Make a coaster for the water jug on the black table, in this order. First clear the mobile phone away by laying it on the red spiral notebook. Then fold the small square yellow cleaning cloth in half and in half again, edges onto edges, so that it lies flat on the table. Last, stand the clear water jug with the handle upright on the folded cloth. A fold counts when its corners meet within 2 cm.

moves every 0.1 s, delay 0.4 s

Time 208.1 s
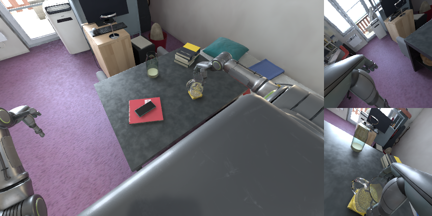C556 R566671424500600500468500595092t518500648i525609649m504610649r485609645l467610629e624612328 L350656329500600500558500418114t518513647i525376648m505376649r485375645l467377622e395639237

R500494499
R500486499
R500476499
R499466498
R499460497
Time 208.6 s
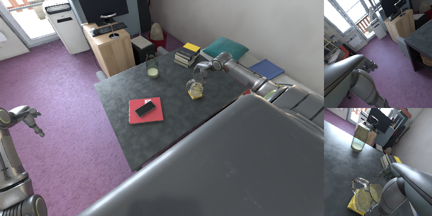C556 R566671424500600500468500595101t518496648i525614649m504615649r485615645l467616626e624612328 L350656329500600500558500418114t518513647i525376648m505376649r485375645l467377622e395639237

R499458494
R499458486
R498459474
R497460463
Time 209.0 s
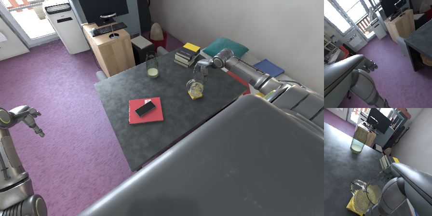C556 R566665424500600500468500595101t518496648i525614649m504615649r485615645l467616626e626607329 L350656329500600500558500418114t518513647i525376648m505376649r485375645l467377622e395639237

R496462454
R496463450
R496465450
R496470455
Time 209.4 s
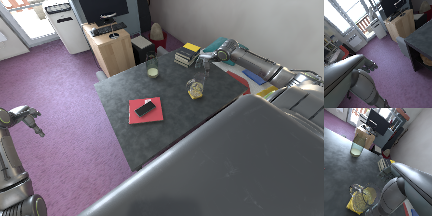C556 R566652420500600500468500595101t518496648i525614649m504615649r485615645l467616626e632596331 L350656329500600500558500418114t518513647i525376648m505376649r485375645l467377622e395639237

R496476463
R497484474
R499490485
hold
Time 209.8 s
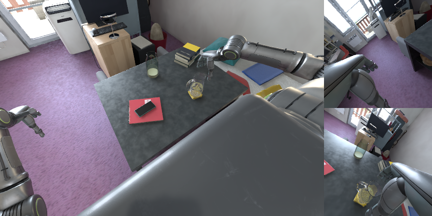C556 R565640406500600501469499595101t518496648i525615649m504615649r485615645l467616626e642575329 L350656329500600500558500418114t518513647i525376648m505376649r485375645l467377622e395639237

hold
hold
hold
hold
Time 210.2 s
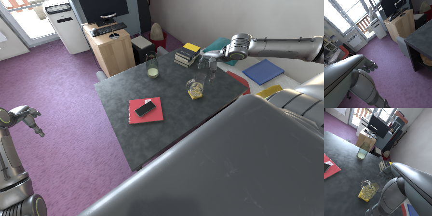C556 R564635397500600501468499595101t518496648i525615649m504615649r485615645l467616626e645558329 L350656329500600500558500418114t518513647i525376648m505376649r485375645l467377622e395639237

hold
R501499498
hold
hold
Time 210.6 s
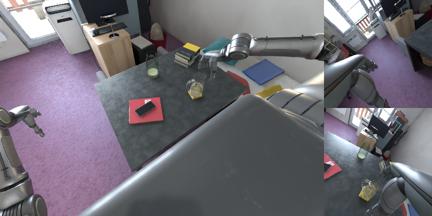C556 R564634397500600500468500595101t518496648i525615649m504615649r485615645l467616626e644557329 L350656329500600500558500418114t518513647i525376648m505376649r485375645l467377622e395639237

R501499498
hold
hold
hold
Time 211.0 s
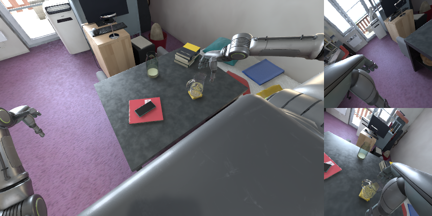C556 R564634397500600500468500595101t518496648i525615649m504615649r485615645l467616626e644557329 L350656329500600500558500418114t518513647i525376648m505376649r485375645l467377622e395639237

hold
